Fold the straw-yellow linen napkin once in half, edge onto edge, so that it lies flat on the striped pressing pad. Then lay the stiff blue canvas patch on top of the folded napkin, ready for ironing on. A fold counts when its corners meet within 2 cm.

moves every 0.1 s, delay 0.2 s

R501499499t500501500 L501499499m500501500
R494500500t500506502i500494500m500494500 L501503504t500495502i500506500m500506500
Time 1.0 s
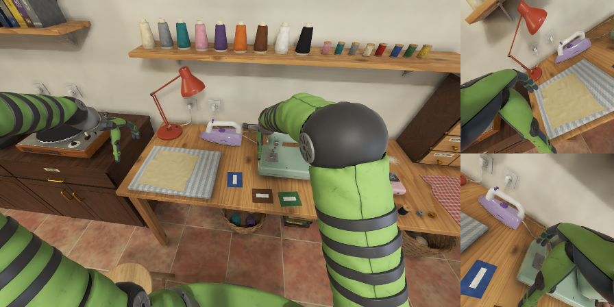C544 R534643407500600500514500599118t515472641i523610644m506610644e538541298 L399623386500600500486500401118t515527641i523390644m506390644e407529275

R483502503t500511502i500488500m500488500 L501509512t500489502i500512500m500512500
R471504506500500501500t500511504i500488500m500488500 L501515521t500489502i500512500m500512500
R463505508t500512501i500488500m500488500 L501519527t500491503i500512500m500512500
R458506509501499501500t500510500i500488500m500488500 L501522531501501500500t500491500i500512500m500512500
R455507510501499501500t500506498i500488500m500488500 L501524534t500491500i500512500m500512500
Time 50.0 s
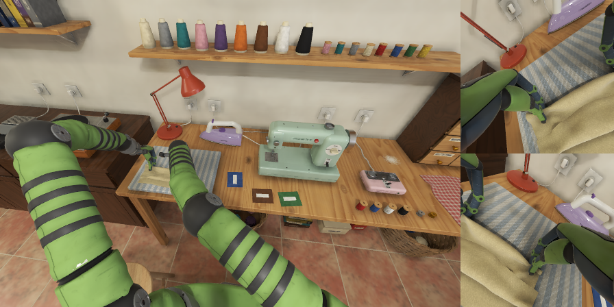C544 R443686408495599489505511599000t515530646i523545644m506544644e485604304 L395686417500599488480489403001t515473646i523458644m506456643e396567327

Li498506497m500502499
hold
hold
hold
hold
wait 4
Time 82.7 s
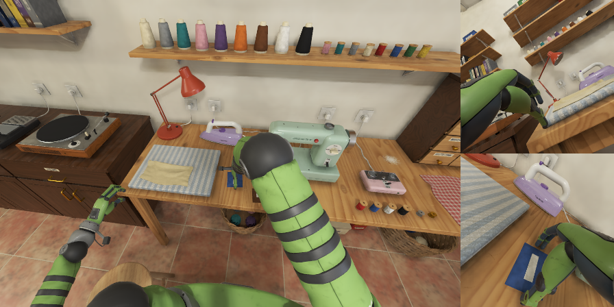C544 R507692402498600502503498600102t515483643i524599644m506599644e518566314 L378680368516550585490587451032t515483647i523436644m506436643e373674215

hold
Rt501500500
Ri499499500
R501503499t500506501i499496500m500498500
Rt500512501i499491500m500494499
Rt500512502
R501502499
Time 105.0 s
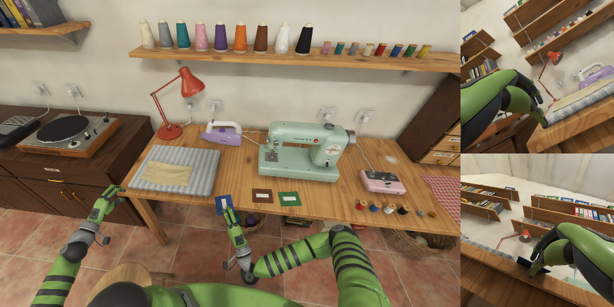C544 R496695354468517593495402517016t515525647i523555644m506555644e603674315 L378681368516550585490587451032t515483647i523436644m506436643e373674215

Rt500504499i500494499m500494499
Rt500501500i500498499m500499499
Rt500506500i499497498m500499498
Rt500509500i498495497m500498498
hold
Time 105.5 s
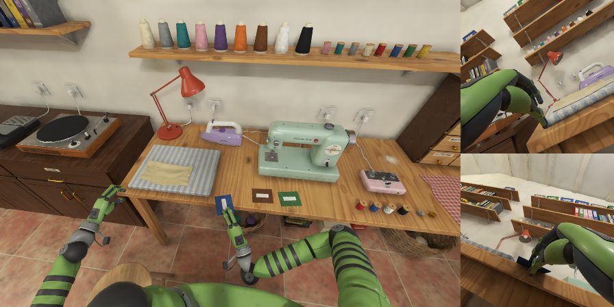C544 R496695354468517593495402517007t515528646i524549645m506550644e603674315 L378681368516550585490587451032t515483647i523436644m506436643e373675215

Rt501509500i499494498m500496499
hold
Ri499493497
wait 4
R500496500t501511500i498493497m499496498
R500491500500499499500t501511499i498492496
R500486501t501511499m499495497
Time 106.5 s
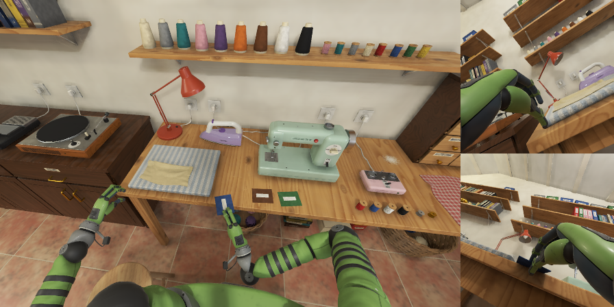C544 R496695354468517593495401516004t515530647i523549644m506549644e603674315 L378681368516550585490587451032t515483647i523436644m506436643e373675215

R500483502499498499500
R500482503499498500500
R499480504498498500500
R498479504499497500500
R497479505499497499500
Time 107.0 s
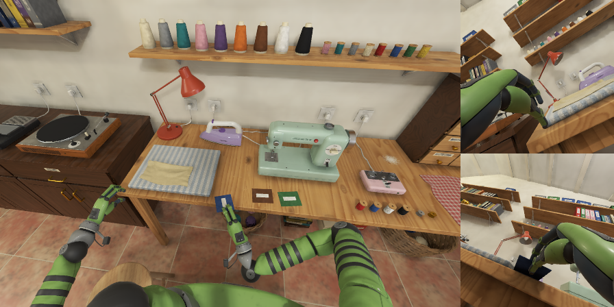C544 R496690355466518592494402517002t515532646i523549644m506548643e605671317 L378681368516550585490587451032t515483647i523436644m506436643e373675215

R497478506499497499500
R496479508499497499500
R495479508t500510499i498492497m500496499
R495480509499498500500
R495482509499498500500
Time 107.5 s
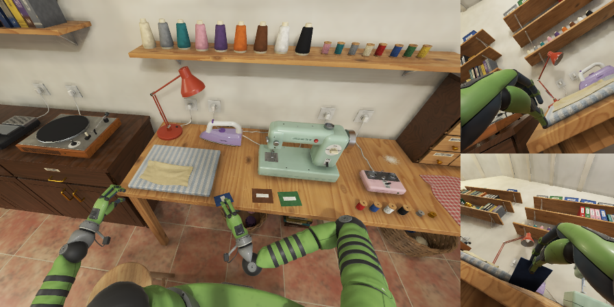C544 R494681358462520590492402519000t515533646i523547643m505548643e607664319 L378681368516550585490587451032t515483647i523436644m506436643e373675215

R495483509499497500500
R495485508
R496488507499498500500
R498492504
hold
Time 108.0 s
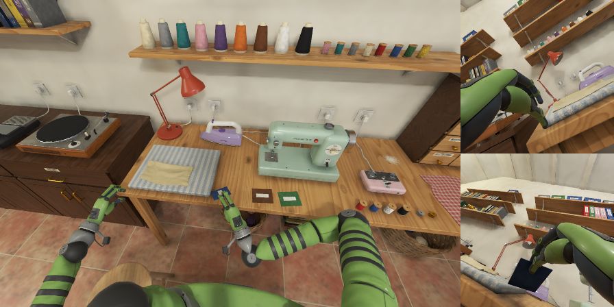C544 R491674362459522589491402520000t515533646i522546643m506547644e607658322 L378681368516550585490587451032t515483647i523436644m506436643e373675215

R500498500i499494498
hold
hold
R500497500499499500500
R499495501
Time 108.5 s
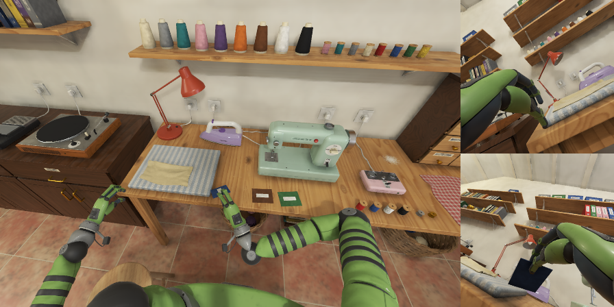C544 R491673363459522588491403520000t515533646i523546644m506547644e607657323 L378681368516550585490587451032t515483647i523436644m506436643e373674215

R498492502498498500500
R497492503498498501500
R496490504497497501500
R495490505497497501500
R494490506497496501500
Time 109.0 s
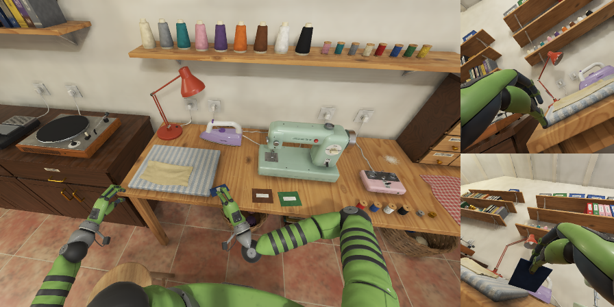C544 R490671363457524587490403522000t515533646i523546644m506547644e608655323 L378681368516550585490587451032t515483647i523436644m506436643e373674215

R493490506497496501500
R492490507496495501500
R491490508496495501500
R490490509496494501500
R488491510496494501500
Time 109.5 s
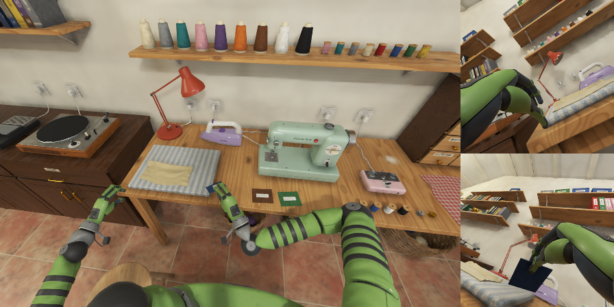C544 R486668366452528583490404527000t515533646i523546644m506547644e608651325 L378681368516550585490587451032t515483647i523436644m506436643e373675215

R487492510496493501500e499490504
R486492511496493501500
R484493513496492501500
R481492514496491501500
R478494516496489500500
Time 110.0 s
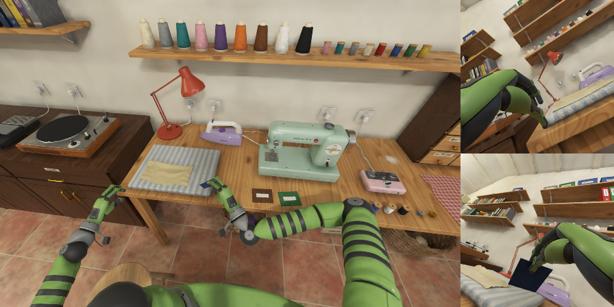C544 R480664371444532576489406532000t515533646i523546644m506547644e607646327 L378680368516550585490587451032t515483647i523436644m506436643e373674215

R475494518497487499500
R472494520497486498500
R469494522498485498500
R467494522498484498500
R467495523498484498500
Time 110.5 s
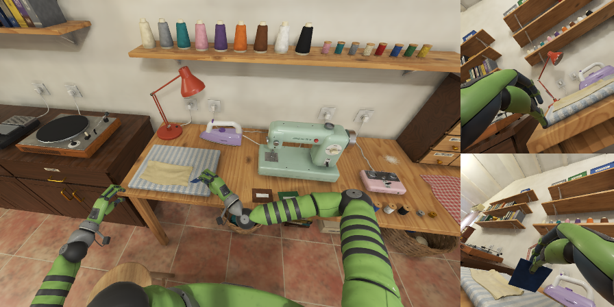C544 R469662378432536564482408534000t515533646i523546644m506547644e604639330 L378680368516550585490587451032t515483647i523436644m506436643e373674215

R467496522498485498500e480494509
R468496522498485498500
R468497520499485499500
R469498520499486499500
R468499520499486499500
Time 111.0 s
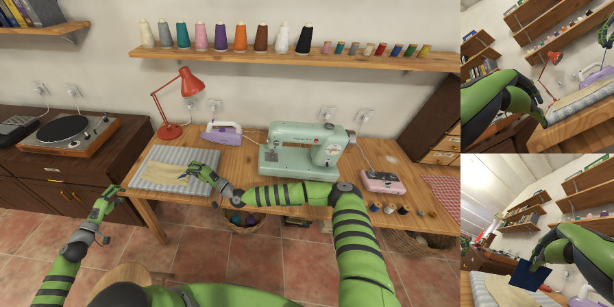C544 R454661387421540546472409531000t515533646i523546644m506547644e596634335 L378680368516550585490587451032t515483647i523436644m506436643e373674214

R468500520499487498500
R468501520499487499500
R469502519499488499500
R471503518499488499500
R473503516500489499500
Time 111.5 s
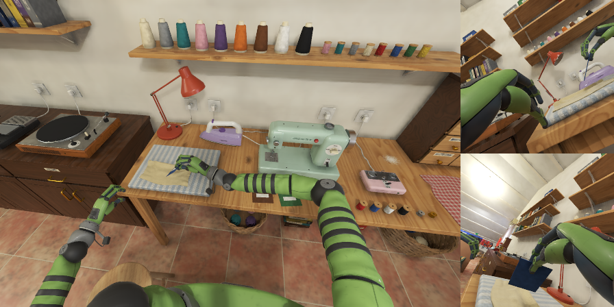C544 R440661395414542529465410526000t515533646i523546644m506547644e583635338 L378680368516550585490587451032t515483647i523436644m506436643e373674214

R476502514500490499500
R479503512500492499500
R482503510500493500500
R485504508500494500500
R488506507500495500500
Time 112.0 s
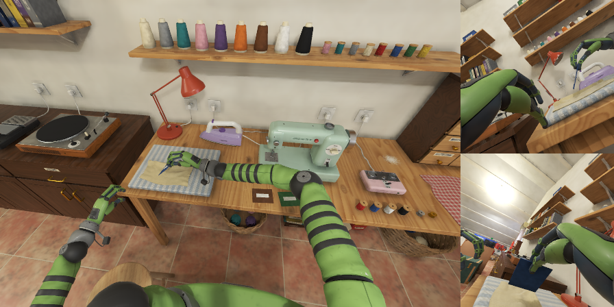C544 R429663401411543516460411521000t515533646i523546644m506547644e564627341 L378680368516550585490587451032t515483647i523436644m506436643e373674214

R489507506500496500500
R491509505500497500500
R492509504500498500500
R494509502500498500500
R495509502500498500500
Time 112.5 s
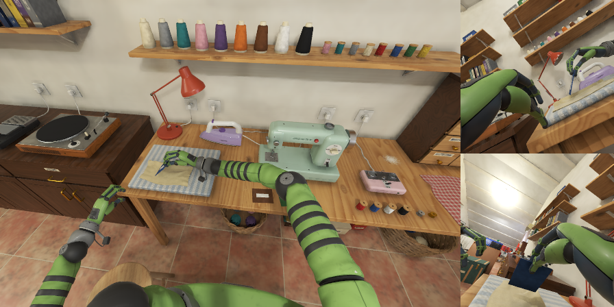C544 R424667403410543510459411519000t515533646i523546644m506547644e552628341 L378680368516550585490587451032t515483647i523436644m506436643e373674214

R496509501
R497509501500499500500
hold
hold
hold
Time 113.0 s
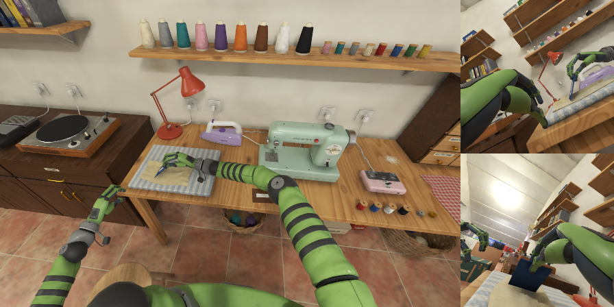C544 R422671404410543507458411518000t515533646i523546644m506547644e545631340 L378680368516550585490587451032t515483647i523436644m506436643e373674214

hold
R501501499
R501502499
R501502499
R501502499
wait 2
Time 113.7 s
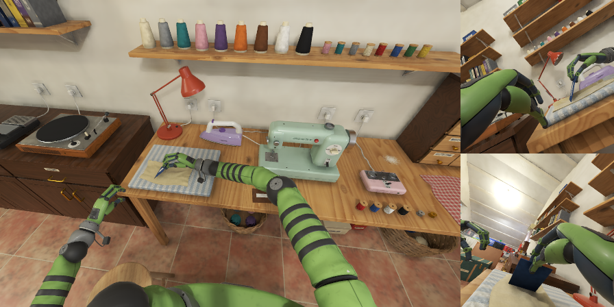C544 R422672405410543507458411518000t515533646i523546644m506547644e544632339 L378680368516550585490587451032t515483647i523436644m506436643e373674214

hold
hold
Rt500505500i499497499m500498499
Rt501500500i500499500m500499500
R501499499t500499500i500501500m500501500
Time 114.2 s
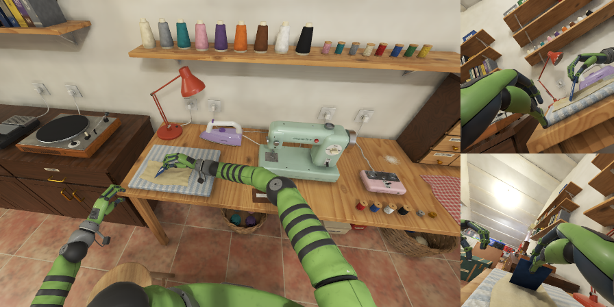C544 R422673405410543507458411518000t515533646i523546644m506547644e544633339 L378680368516550585490587451032t515483647i523436644m506436643e373674214

Rt500498500i500502500m500502500
Rt500498500i500503499m500503499
Rt500497501i500503500m500503500
Rt500491501i500510500m500509500
R501498499t500487500i500515500m500514500
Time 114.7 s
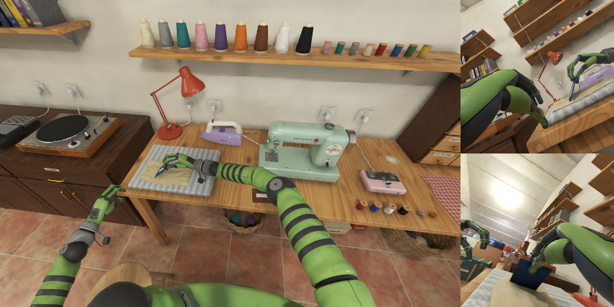C544 R422673405410543507458411518004t515530646i523549644m506550643e544633339 L378680368516550585490587451032t515483647i523436644m506436643e373674214

Rt500490500
hold
hold
hold
R501498499
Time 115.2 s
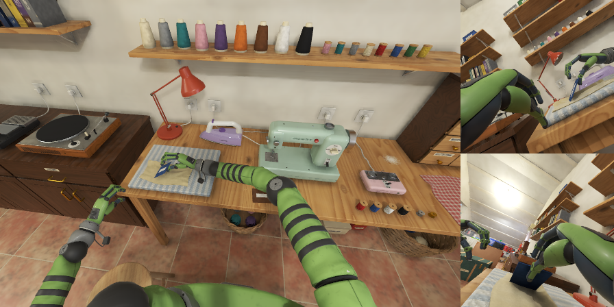C544 R422673405410543507458411518032t515518647i523564644m506564643e544633339 L378680368516550585490587451032t515483647i523436644m506436643e373674214

R501497499500499499500
R502496500500499497500
R502497500499500496500
R503498499499500494500
R503501499499500493500
R503503498499500491500e503487502
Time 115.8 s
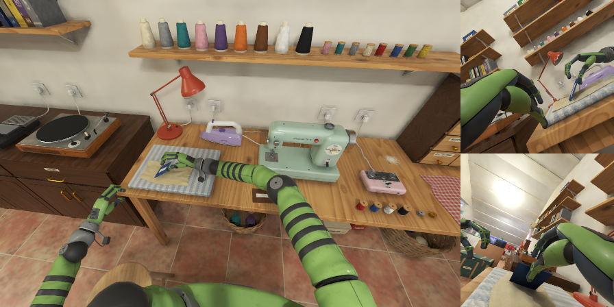C544 R422672405412546507455412518032t515518647i523564644m506564643e544631340 L378680368516550585490587451032t515483647i523436644m506436643e373674214

R503505498498500490500e502486501
R503504498498500489500
R503504498498500488500
R502505499498500488500
R502505499498500488500
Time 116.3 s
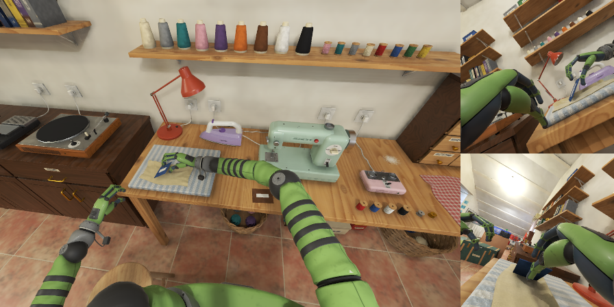C544 R423675404418556505445419520032t515518647i523564644m506564643e546625340 L378680368516550585490587451032t515483647i523436644m506436643e373674214

R502505499498500488500
R502505499498500488500
R502505498498500488500
R502505499498500488500
R501504499498500489500
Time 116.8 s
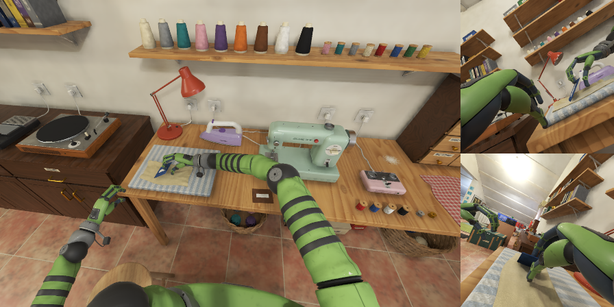C544 R425679404430571503431431522032t515518647i523564644m506564643e543617340 L378681368516550585490587451032t515483647i523436644m506436643e373675214

R501504500498500490500
R503503499499500492500
R506501498499501495500
R509499497
R511499497
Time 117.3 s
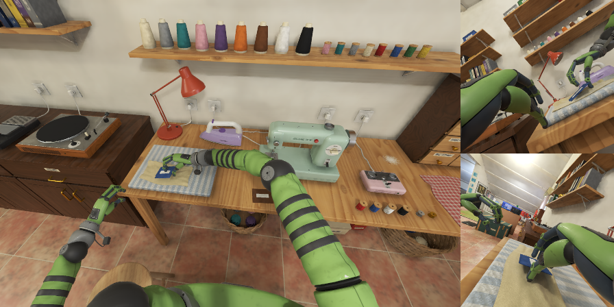C544 R426681404440580501422442524032t515518647i523564644m506564643e537610338 L378681368516550585490587451032t515483647i523436644m506436643e373675214

R512499496
R513499497
R512498497
R511498497
R510499497
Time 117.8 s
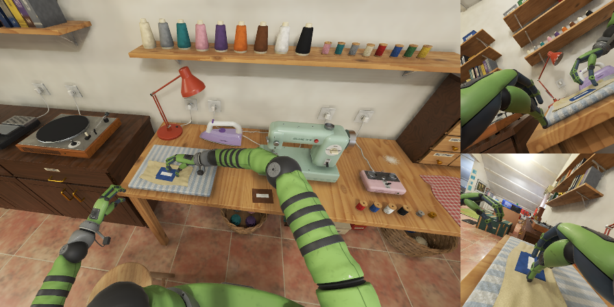C544 R430682403442581501422443525032t515518647i523564644m506564643e541607339 L378681368516550585490587451032t515483647i523436644m506436643e373675214

R510499497e509499502
R507499498e507501501
Re504501501
hold
hold
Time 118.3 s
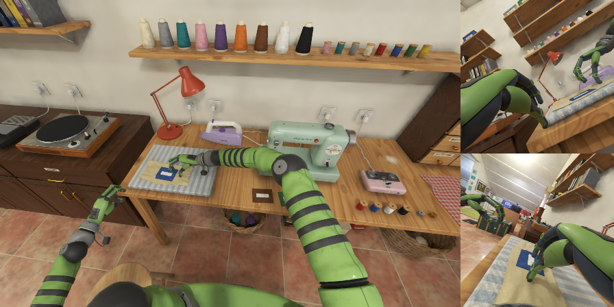C544 R434681402442581501422443525032t515518647i523564644m506564643e545606339 L378680368516550585490587451032t515483647i523436644m506436643e373674214

hold
hold
R503493498500501499500t500496499i500503500m500503500
R505487497501503498500t500490499i500509500m500509500
R507480496501506498500t500485498i500514500m500514500
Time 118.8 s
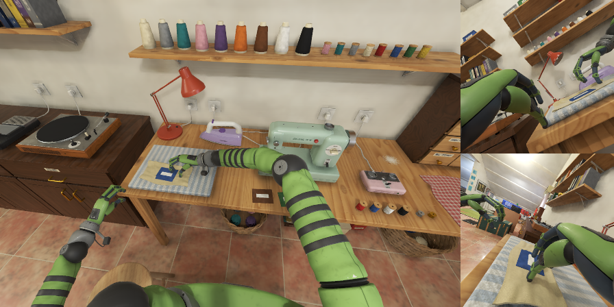C544 R434682402442581501421443525032t515518647i523564644m506564643e545606339 L378681368516550585490587451032t515483647i523436644m506436643e373675214

R509478495501507497500t500482498i500517500m500517500
R511475494501508497500t500482497i500517500m500518500
R514473492501509496500t500484497i500515500m500515500
R519471490501510496500
R523470488501510496500
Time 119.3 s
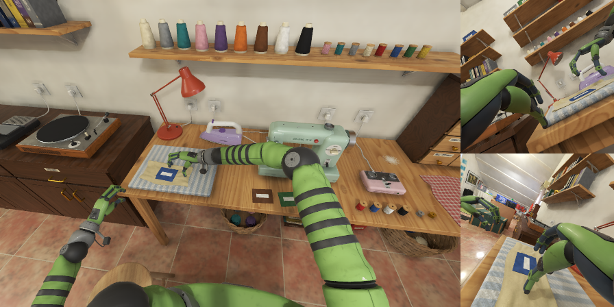C544 R437674401445583507422446531076t515496644i523587644m506587644e551598339 L378681368516550585490587451032t515483647i523436644m506436643e373675214

R527471485500510496500
R530472483500510495500e567526501
R535472480500510495500e570537500
R539470480501510495500e563531495
R543468479502511496500e555514490
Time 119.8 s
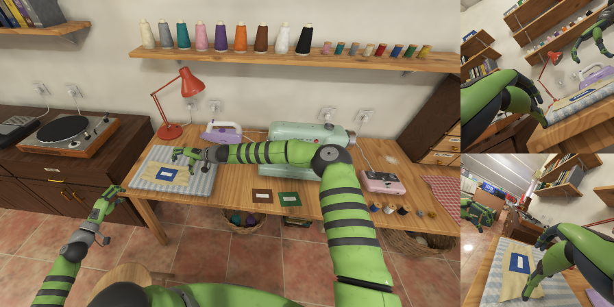C544 R447663397452587515424451543090t515488642i523593644m506593644e571595338 L378681368516550585490587451032t515483647i523436644m506436643e373675214

R545471478502511496500e549500486
R547473476501511496500
R548475476501510496500
R547478475501509496500
R545480476501508496500
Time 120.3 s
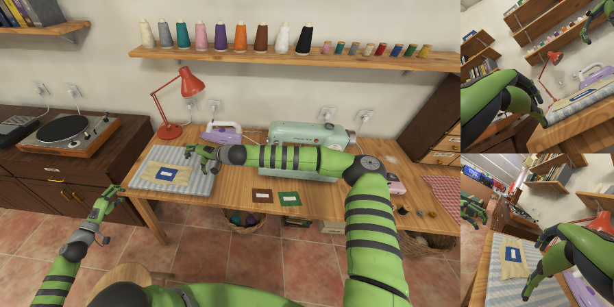C544 R466651388461589524429454554090t515488642i523593644m506593644e595601334 L378680368516550585490587451032t515483647i523436644m506436643e373674214

R542483478500507497500
R538486481500506497500
R527490486500504498500
hold
hold
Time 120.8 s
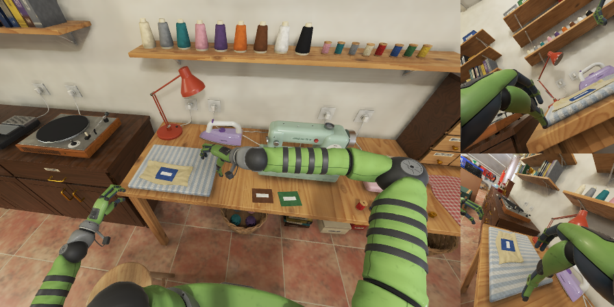C544 R484643380468590529433457561090t515488642i523593644m506593644e611594325 L378680368516550585490587451032t515483647i523436644m506436643e373674215

hold
hold
hold
hold
hold
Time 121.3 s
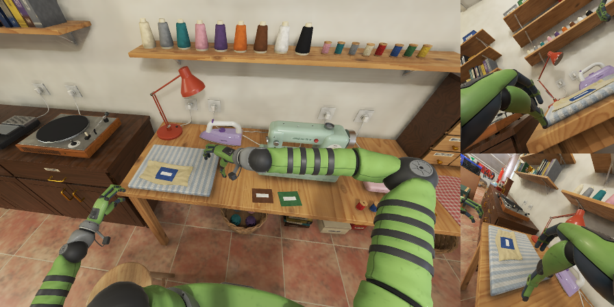C544 R486643379469591529433458561090t515488642i523593644m506593644e613592322 L378680368516550585490587451032t515483647i523436644m506436643e373674215

hold
hold
hold
hold
hold
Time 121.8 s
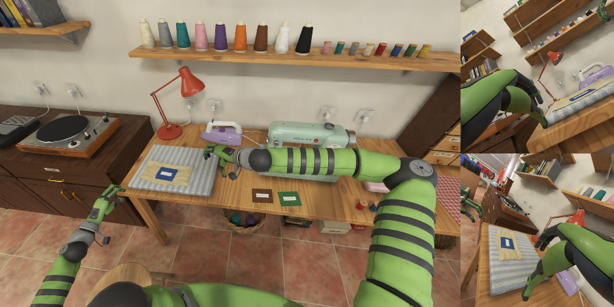C544 R486643379469591529433458561090t515488642i523593644m506593644e613592322 L378680368516550585490587451032t515483647i523436644m506436643e373674215

done
